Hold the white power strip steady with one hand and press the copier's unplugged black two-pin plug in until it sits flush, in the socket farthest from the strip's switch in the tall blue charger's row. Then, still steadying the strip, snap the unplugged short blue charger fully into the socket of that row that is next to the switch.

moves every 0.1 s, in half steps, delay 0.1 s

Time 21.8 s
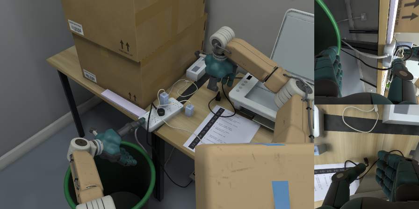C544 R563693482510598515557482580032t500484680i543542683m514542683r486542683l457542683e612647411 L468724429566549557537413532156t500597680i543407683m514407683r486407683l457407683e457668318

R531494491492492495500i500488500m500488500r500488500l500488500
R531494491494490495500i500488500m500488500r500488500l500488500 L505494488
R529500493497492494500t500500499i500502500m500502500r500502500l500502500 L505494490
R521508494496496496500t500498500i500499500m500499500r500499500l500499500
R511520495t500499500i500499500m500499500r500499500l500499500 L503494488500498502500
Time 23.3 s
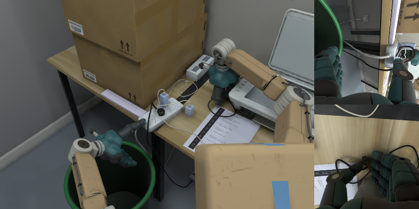C544 R571708480515598508559484580028t500472680i543525684m514525684r486525684l457525684e612655410 L468726429563551558538414534156t500597680i543407683m514407683r486407683l457407683e459676315

R500498496500502500500
hold
hold
hold
hold
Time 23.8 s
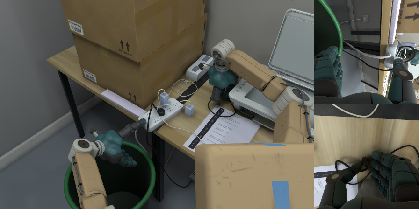C544 R571709480515599508559485579028t500472680i543525684m514525684r486525684l457525684e611655410 L468726429564551558538414534156t500597680i543407683m514407683r486407683l457407683e459676315

Rt500505500i500494500m500494500r500494500l500494500 L505496490
R500494498 L505498490
Ri500494500m500494500r500494500l500494500
Rt500505500i500494500m500494500r500494500l500494500 Lt500499501
Rt500505500i500494500m500494500r500494500l500494500 Lt500498501
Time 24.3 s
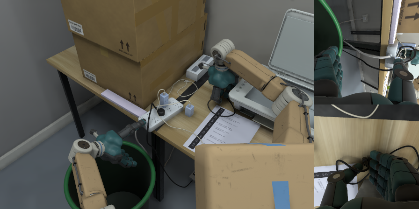C544 R570709481515598508559484579018t500475680i543520684m514520684r486520684l457520684e611655410 L468726429564551558538414534156t500598680i543407683m514407683r486407683l457407683e459675315

Rt500505500i500494500m500494500r500494500l500494500
Rt500505500i500494500m500494500r500494500l500494500
Rt500499500i500494500m500500499r500494500l500494500 Lt500497501
Ri500494499m500501499r500494499l500494499
R500488498t500500499i500493499m500502499r500493499l500493499
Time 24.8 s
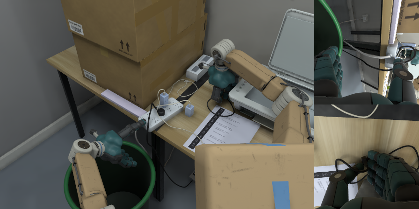C544 R571709481516598508559484579010t500478681i543513684m514513684r486513684l457513684e611655410 L468726429564551558538414534156t500597680i543407683m514407683r486407683l457407683e459675315

R498478498
R494468499502496500500
R488460503502492500500t500501500i500495500r500495500l500495500 Lt500497502
R473456509502484500500i500495500r500495500l500495500
R462456514500476500500
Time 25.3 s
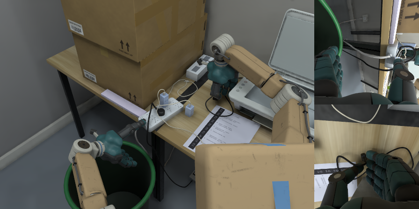C544 R567701483515598510554484583005t500478680i543509684m514509684r486509684l457509684e608653412 L468726429564551558538414534156t500597680i543407683m514407683r486407683l457407683e459675315

R460462514500476498500i500495500r500495500l500495500 Lt500496502
R469470511502480498500t500505498i500498499m500498499r500498499l500498499
R483482504502488500500t500514495i500495498m500495498r500495498l500495498
Rt500505500i500496500m500496500r500496500l500496500
L505496490498500502500
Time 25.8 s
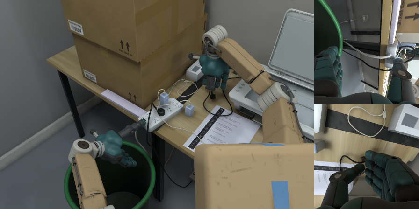C544 R560695486514598512541484590000t500483679i543505683m514505683r486505683l457505683e600655415 L468726429564551558538414533156t500597680i543407683m514407683r486407683l457407683e459675315

Rt500500502
Rt500502501 Lt500496501
Rt500501501i500509500m500509500r500509500l500509500
R509498493502504502500t500494501i500513500m500513501r500513501l500513500
R515498492502508504500t500487501i500512499m500516500r500516500l500512499
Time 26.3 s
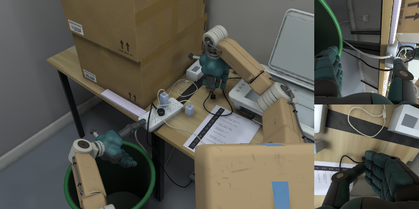C544 R560695486513598512541484589000t500485680i543507684m514507684r486507684l457507684e600655415 L468726429564551558538414534156t500597680i543407683m514407683r486407683l457407683e459675315

R523500488503512508500t500482500i500514500m500514500r500514500l500514500
R526502485503514508500t500482500i500512500m500512500r500512500l500512500
R526504485501514508500t500485499
R519508488501512508500t500489499
R515508490501510506500 Lt500496502
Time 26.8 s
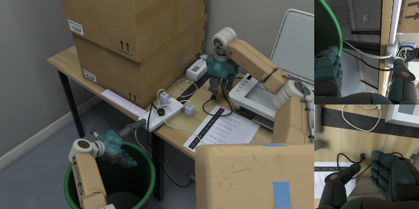C544 R566696483508599513553485584033t500467680i543525684m514525684r486525684l457525684e610649411 L468726429564551558538414534156t500597680i543407683m514407683r486407683l457407683e459674315

R515506492502506504500t500496500
R509500493500504502500t500499501 Lt500495503
Rt500501501 L503494490
Rt500503501
R502496496t500505501
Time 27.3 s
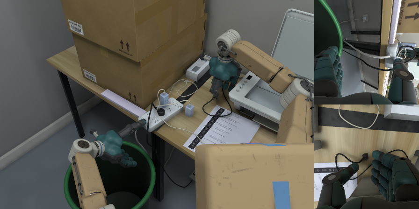C544 R567698482506599512557486581037t500464680i543526684m514526684r486526684l457526684e615646409 L468726429564551558538414534156t500596680i543407683m514407683r486407683l457407683e459675315

Rt500505501
Rt500505501
Rt500505500
Rt500504500
Rt500504500 Lt500496502
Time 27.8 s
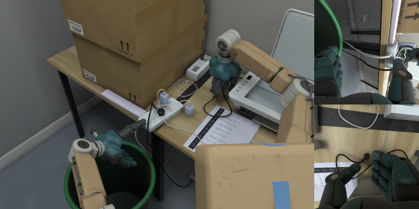C544 R568698482506599512557486581031t500469681i543526684m514526684r486526684l457526684e615646409 L468726429564551558538414534156t500596681i543407683m514407683r486407683l457407683e459675315

hold
Rt500502500
hold
Rt500503499i500499500m500499500r500499500l500499500 Lt500496501
R500494496504504500500
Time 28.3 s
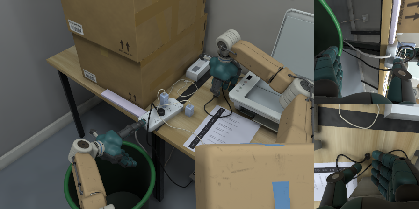C544 R568698482506599512557486581028t500472681i543526684m514526684r486526684l457526684e615646409 L468726429564551558538414534156t500596681i543407683m514407683r486407683l457407683e459675315

R496492496508510499500t500505498i500497499m500497499r500497499l500497499 Lt500497501
R492486495512516497500t500501500i500497500m500497500r500497500l500497500
R488484495516522498500t500503499i500498499m500498499r500498499l500498499
R486486497520526498500t500506498i500497499m500497499r500497499l500497499
R486490499522528498500t500501500i500499500m500499500r500499500l500499500
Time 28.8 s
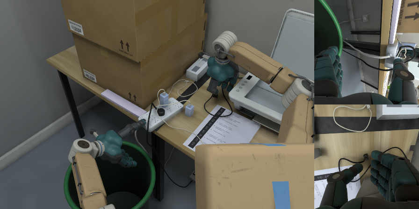C544 R565696482510597521567477571022t500476680i543523683m514523683r486523683l457523683e616645409 L468726429564551558538414534156t500596680i543407683m514407683r486407683l457407683e459675315

R486498503520528498500t500503499i500499500m500499500r500499500l500499500
R487506505520528498500t500505499i500498500m500498500r500498500l500498500
R490514503521528496500t500496502i500500501m500500501r500500501l500500501
R494520499521528496500 Lt500496502
R499526494518526498500t500492503
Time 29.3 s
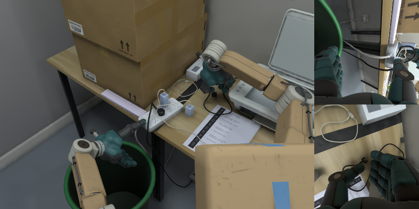C544 R561698484522590537583463541018t500479679i543522684m514522684r486522684l457522684e611655410 L468726429564551558538414534156t500597680i543407683m514407683r486407683l457407683e459675315

R507530491514520497500 L505496492
R511532489510514497500
R509526489508510499500t500499500
R509522493504506498500t500501500
R508518497m500500499r500500499
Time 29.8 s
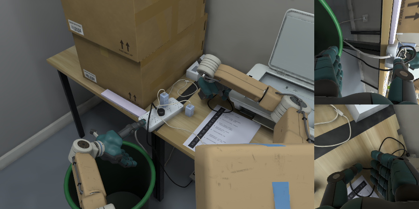C544 R563706483528586543587458526023t500474681i543522684m514522684r486522684l457522684e611663407 L468726429564551558538414534156t500597680i543407683m514407683r486407683l457407683e459674316

R506510497t500501499
hold
R504498498
hold
hold
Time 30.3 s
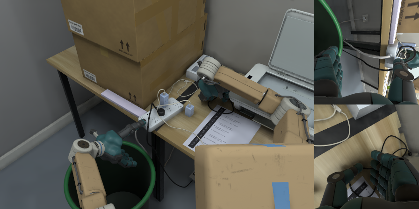C544 R563708483529586542587458526022t500475680i543523684m514522684r486523684l457523684e611664407 L468726429564551558538414534156t500597680i543407683m514407683r486407683l457407683e459674316

R498484496
R496470496 Lt500495503
R494454499496498502500t500500501
R496446502490494503500
R501444508481490504500
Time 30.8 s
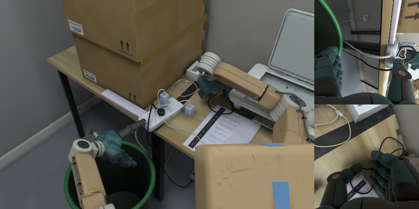C544 R562700483527588540587460529022t500475680i543523684m514523684r486523684l457523684e610659409 L468726429564551558538414534156t500596681i543407683m514407683r486407683l457407683e459674316

R508450515471486505500r500499500
R512460519467484505500 Lt500496502
R514466520469482505500
R512472515474484503500
R511474511479488504500
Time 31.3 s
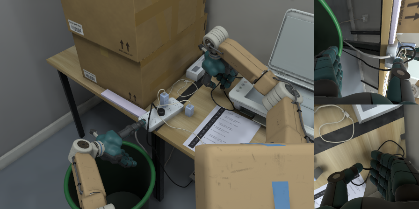C544 R565691488518597516582476551022t500475681i543522684m514522684r486522684l457522684e601652415 L468726429564551558538414534156t500596681i543407683m514407683r486407683l457407683e459674315

R506484505488494501500 Lt500496501
Rt500499500
R502498496502500498500
R502496496
hold
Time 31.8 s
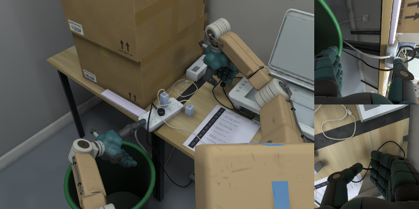C544 R565689489517598511581479555022t500475681i543522684m514522684r486522684l457522684e597652416 L468726429564551558538414534156t500596680i543407683m514407683r486407683l457407683e459674316

hold
hold
R497504494500494500500
R493512489500488500500t500499500
R491520489500482500500t500499499r500499499
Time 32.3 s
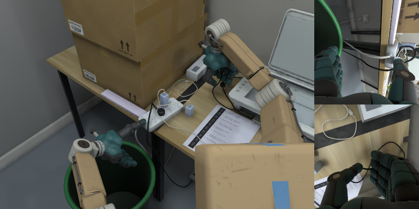C544 R564691489517598512578479559022t500475681i543522684m514522684r486522684l457522684e598653416 L468726429564551558538414534156t500597680i543407683m514407683r486407683l457407683e459674316

R489522489502476500500
R487524487502476500500
R487522489500478502500 Lt500495503
R489518491500482502500
R493514491500486500500
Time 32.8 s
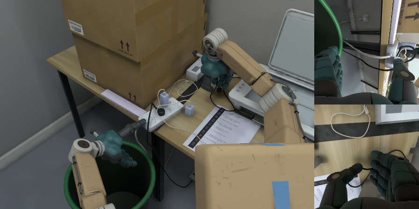C544 R561698487514598516565479573022t500474680i543522684m514522684r486522684l457522684e602656414 L468726429564551558538414534156t500597680i543407683m514407683r486407683l457407683e459674316

R497508492500490500500t500499501m500499500
R497504494500492500500t500502500i500499500l500498500
R499500494t500504499i500497499m500497499r500497499l500497499
R500498496 L503496490
hold
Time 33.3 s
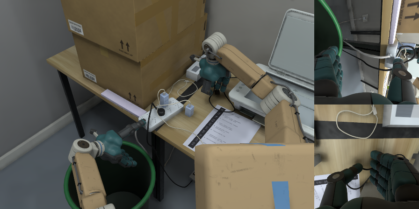C544 R560701486513598516560479577019t500476679i543520683m514520683r486520683l457520683e602657413 L468726429564551558538414534156t500596681i543407683m514407683r486407683l457407683e459674316

Rt500501500i500499500m500499500r500499500l500499500
Rt500489501i500494501m500494501r500494501l500494501
Rt500479503i500486495m500486495r500486495l500486495 Lt500496502
Rt500476504i500486495m500486495r500486495l500486495
Rt500476503i500486494m500486494r500486494l500486494
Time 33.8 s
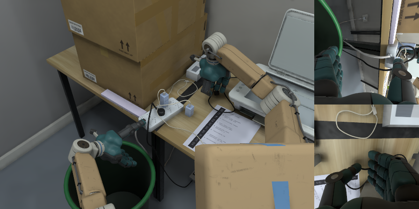C544 R560701486513598516560479577020t500464681i543509680m514509680r486509680l457509680e602657413 L468726429564551558538414534156t500597680i543407683m514407683r486407683l457407683e459674316

Rt500478500i500487493m500487493r500487493l500487493
Rt500481499i500487493m500487493r500487493l500487493
Rt500483497i500487492m500487492r500487492l500487492 Lt500495501
Ri500488492m500488492r500488492l500488492
Ri500490493m500490493r500490493l500490493
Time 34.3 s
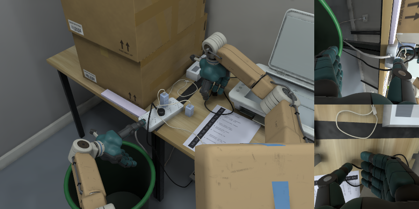C544 R560701486513598516560479577026t500439681i543491670m514491670r486491670l457491670e602657413 L468726429564551558538414534156t500596680i543407683m514407683r486407683l457407683e459674316

Ri500493494m500493494r500493494l500493494
Ri500495495m500495495r500495495l500495495
Ri500497495m500497495r500497495l500497495
Rt500499500i500497495m500497495r500497495l500497495 Lt500496502
R502494496t500503500i500514507m500514507r500514507l500514507
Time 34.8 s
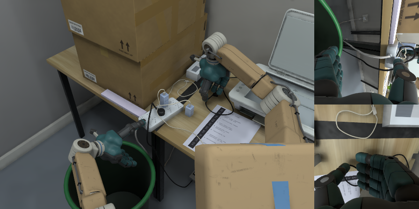C544 R560701486513598516560479577022t500435680i543483662m514483662r486483662l457483662e602657413 L468726429564551558538414534156t500596680i543407683m514407683r486407683l457407683e459674316

R502482496t500508500i500551522m500551522r500551522l500551522
R502466496t500513500 Lt500496503
R504450498500506502500t500513500i500537513m500537513r500537513l500537513
R506444501498512504500t500513500
R510458505498520504500t500512500
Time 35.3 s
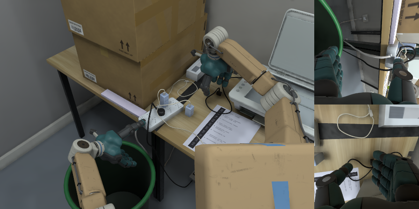C544 R560692487513598515564480575059t500447680i543532683m514532683r486532683l457532683e601652415 L468726429564551558538414534156t500596681i543407683m514407683r486407683l457407683e459674315

R513476507498528504500t500512500
R513490509498532504500t500512500
R513494509496530504500t500501500
R511494507498526504500t500506499i500497500m500497500r500497500l500497500
R510494503500520502500t500503500i500501500m500501500r500501500l500501500 Lt500496501
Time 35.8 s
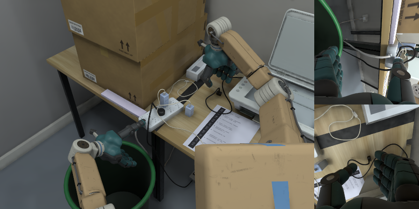C544 R563689490512599508580485557050t500457680i543533683m514533683r486533683l457533683e596651416 L468726429564551558538414534156t500596681i543407683m514407683r486407683l457407683e459674315

R508496499500512500500t500505500i500501500m500501500r500501500l500501500
R502496496500504500500t500504500
R500496496t500505500i500498500m500498500r500498500l500498500
Rt500501500i500500501m500500501r500500501l500500501
Rt500502500i500499500m500499500r500499500l500499500
Ri500501500m500501500r500501500l500501500
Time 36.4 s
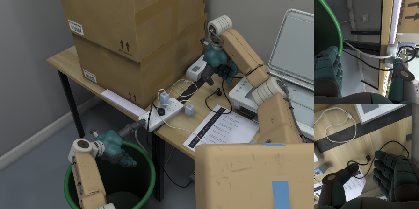C544 R564689490512599507585486551045t500463680i543533684m514533684r486533684l457533684e595650417 L468726429564551558538414534156t500596680i543407683m514407683r486407683l457407683e459674316

Ri500498500m500498500r500498500l500498500
R504500496502508500500t500504500i500495500m500495500r500495500l500495500
R508506499504516500500t500504500
R514514499504524500500t500504500i500495500m500495500r500495500l500495500
R516518500504532500500t500504500i500496500m500496500r500496500l500496500
R516530500506534501500t500504500 Lt500497502
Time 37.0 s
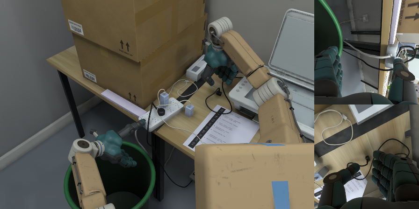C544 R566692491513599507591485539035t500466680i543528684m514528684r486528684l457528684e596652417 L468726429564551558538414534156t500596680i543407683m514407683r486407683l457407683e459674316

R516540498506534499500t500504501
R513546495504522498500t500501500i500499500m500499500r500499500l500499500
R507546495502508500500 L505494490
R505538494t500502500
R505530494
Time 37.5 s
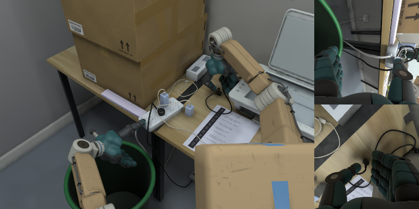C544 R569704491515599507597483519030t500469680i543525684m514525684r486525684l457525684e598657415 L468726429564551558538414534156t500597680i543407683m514407683r486407683l457407683e459674315

R505520494
R503514494
R501506494
hold
hold
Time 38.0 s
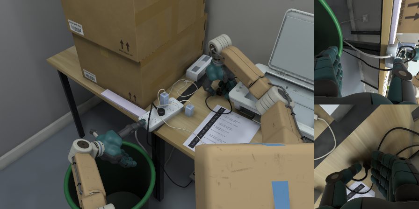C544 R569709491515599508597484519028t500471680i543525684m514525684r486525684l457525684e599659414 L468726429564551558538414534156t500596681i543407683m514407683r486407683l457407683e459674315

R501498494t500501500i500498500m500498500r500498500l500498500
R499498490t500505500i500495500m500495500r500495500l500495500
Ri500495500m500495500r500495500l500495500
Ri500495500m500495500r500495500l500495500
Rt500505500i500495500m500495500r500495500l500495500
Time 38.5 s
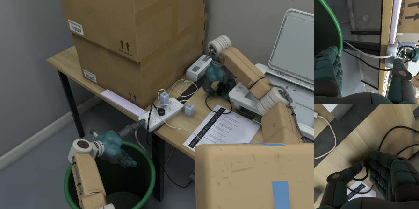C544 R569710490515599508597483520020t500475680i543520684m514520684r486520684l457520684e600659414 L468726429564551558538414534156t500596681i543407683m514407683r486407683l457407683e459674315

Rt500505500i500495500m500495500r500495500l500495500
Ri500495500m500495500r500499500l500495500
Rt500499500i500495500m500499500r500501500l500495500
Ri500494500m500501500l500494500
Lt500497501
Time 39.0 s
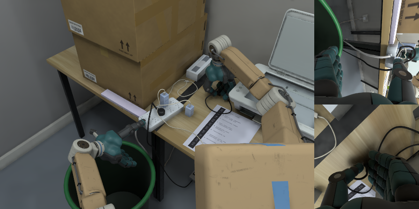C544 R569710490515599508597484520014t500476681i543516684m514516684r486516684l457516684e600659414 L468726429564551558538414534156t500596681i543407683m514407683r486407683l457407683e459674315

R502498498
R504500500i500494500l500494500
R506502501
R504500500
R504500498i500494500l500494500
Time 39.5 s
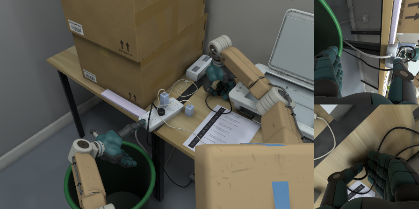C544 R569710491515599507597484520014t500475680i543515684m514515684r486515684l457515684e599659414 L468726429564551558538414534156t500596680i543407683m514407683r486407683l457407683e459674316

hold
Ri500497500l500497500
Rt500503499i500498499m500498499r500498499l500498499
R502500498
R504500498
R506500501
R508500501
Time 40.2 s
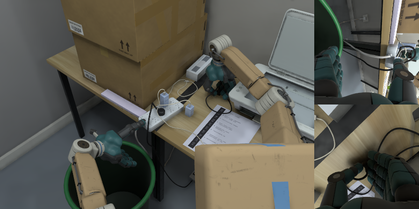C544 R569710491515599507597484520012t500476680i543514684m514514684r486514684l457514684e599659414 L468726429564551558538414534156t500596680i543407683m514407683r486407683l457407683e459674316

R506500501
hold
Lt500497502
hold
hold
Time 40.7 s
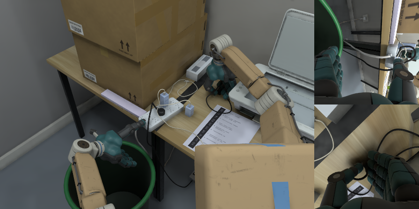C544 R570710492515599507597484520012t500476680i543514683m514514683r486514683l457514683e598659414 L468726429564551558538414534156t500597680i543407683m514407683r486407683l457407683e459674316

R499496492493498505500
R493492489487496511500
R489492489485496512500
R489494487487496513500 Lt500497501
R495498489493498507500
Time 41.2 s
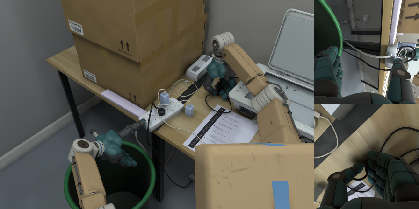C544 R568710491506600497597495524012t500476680i543514683m514514683r486514683l457514683e594657416 L468726429564551558538414534156t500596681i543407683m514407683r486407683l457407683e459674315

hold
R501498494500500500500
hold
hold
R502496496
hold
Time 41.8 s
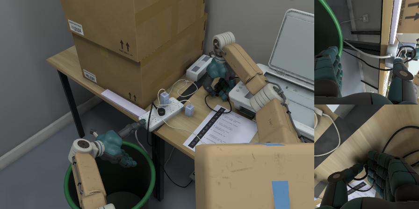C544 R567710490505600496597496524012t500476680i543514683m514514683r486514683l457514683e594657416 L468726429564551558538414534156t500596680i543407683m514407683r486407683l457407683e459674315

hold
R501496494t500502500i500501500m500501500r500501500l500501500
Rt500501500i500504500m500504500r500504500l500504500
Rt500500501i500507500m500507500r500507500l500507500
R500496496
Rt500499500m500505500
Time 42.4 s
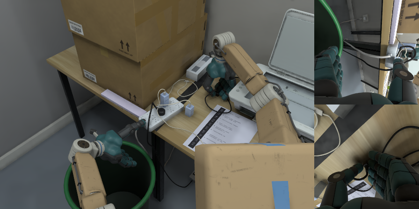C544 R567710490505600496597496524015t500476680i543517684m514517684r486517684l457517684e594657416 L468726429564551558538414534156t500596680i543407683m514407683r486407683l457407683e459674316

R501496494502500500500m500502500
R499494494509502495500
R499494494515506490500
R497492492517506488500
R497494492517504490500
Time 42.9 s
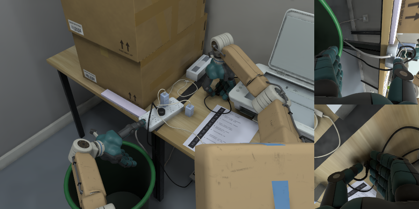C544 R567710490509600502597491522020t500475680i543521684m514521684r486521684l457521684e597658415 L468726429564551558538414534156t500596680i543407683m514407683r486407683l457407683e459674315

R498494496511502493500 Lt500498501
R500496496
hold
hold
R501496494512502497500
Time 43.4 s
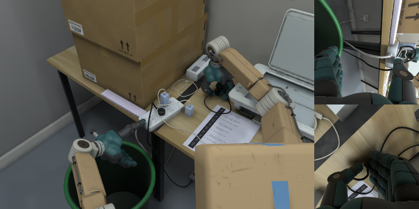C544 R567710490515598509597484519020t500475680i543521684m514521684r486521684l457521684e599660413 L468726429564551558538414534156t500597680i543407683m514407683r486407683l457407683e459674316

R499496494523504492500
R499496492527504491500
R499496494525504491500
R501498494517504494500
hold
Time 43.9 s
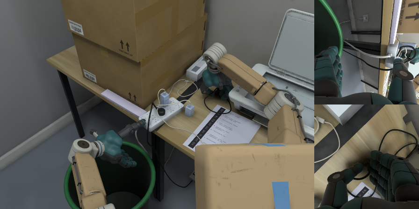C544 R566709489522594526596474513020t500476680i543521684m514521684r486521684l457521684e606662410 L468726429564551558538414534156t500597680i543407683m514407683r486407683l457407683e459674316

Rt500499501
hold
Rt500501501i500497500m500497500r500497500l500497500 Lt500497502
R504500498t500504501i500495500m500495500r500495500l500495500
R506500499500500500500i500495500m500495500r500495500l500495500
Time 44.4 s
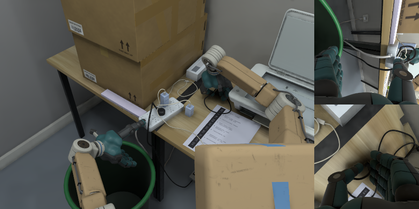C544 R566709489522593529596474511016t500477680i543519684m514519684r486519684l457519684e607662410 L468726429564551558538414534156t500596681i543407683m514407683r486407683l457407683e459674316

Rt500499500i500495500m500495500r500499500l500495500
Ri500494500m500500499r500501500l500494500
Rm500501500
Ri500494500l500494500 Lt500498500
hold
hold
